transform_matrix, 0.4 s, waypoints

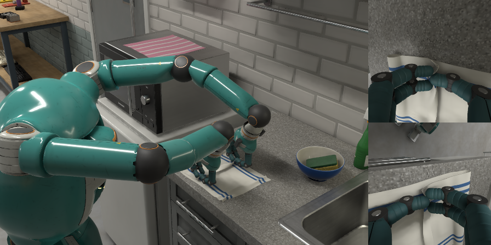R 437 94 11, -32 33 -89, -63 63 46, 0, tips 0 -9 128, 12 3 130, -12 4 130. L 544 205 12, -30 31 -90, 65 -62 -44, 0, tips 0 9 129, 12 -3 130, -12 -2 130. Camera 600 -1042 805, -16 87 -46, 99 17 -2
right matrix: -0.706 -0.630 -0.323 0.437 -0.708 0.627 0.326 0.094 -0.003 0.459 -0.888 0.011; gripper: 0.000; thumb: 0.000 -0.009 0.128; index: 0.012 0.003 0.130; middle: -0.012 0.004 0.130
left matrix: 0.697 0.649 -0.304 0.544 0.717 -0.623 0.313 0.205 0.014 -0.436 -0.900 0.012; gripper: 0.000; thumb: 0.000 0.009 0.129; index: 0.012 -0.003 0.130; middle: -0.012 -0.002 0.130

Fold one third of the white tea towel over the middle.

right matrix: -0.706 -0.666 -0.239 0.437 -0.708 0.665 0.237 0.093 0.001 0.336 -0.942 0.009; gripper: 0.007; thumb: 0.000 -0.014 0.129; index: 0.012 0.014 0.131; middle: -0.012 0.013 0.131
left matrix: 0.696 0.682 -0.223 0.545 0.718 -0.659 0.224 0.205 0.006 -0.316 -0.949 0.010; gripper: 0.006; thumb: 0.000 0.014 0.129; index: 0.012 -0.013 0.130; middle: -0.012 -0.013 0.131
